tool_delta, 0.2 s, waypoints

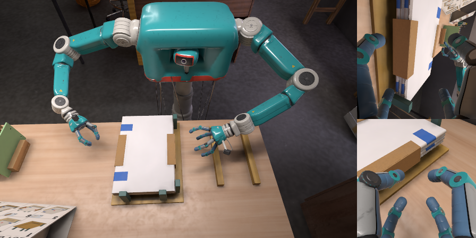R -372 816 444, 67 47 -58, -71 63 -31, 46, tips 0 -30 123, 29 0 123, 0 30 123, -29 0 123. L 101 791 419, -87 46 -19, -16 -62 -77, 106, tips 0 60 123, 59 0 123, 0 -60 123, -60 0 123. Base. Camera 955, 2 82 57, 100 -2 0

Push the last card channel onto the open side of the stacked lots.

R517494480494497501518t500490500i510500500m500510500r490500500 L500500500500500500501t500500500i501500500m500499500r500500500 B500500500
